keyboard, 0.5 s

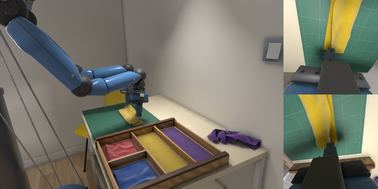R -45 437 1001, -8 100 -3, 93 9 36, 2. L -119 436 1194, -8 100 -3, -93 -9 -37, 2. Base. Camera 1286, -2 31 95, 100 7 0

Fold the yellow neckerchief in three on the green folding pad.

R> d7 f15 w3 k1 j3 z2 L> d8 f16 w3 k1 j2 x2
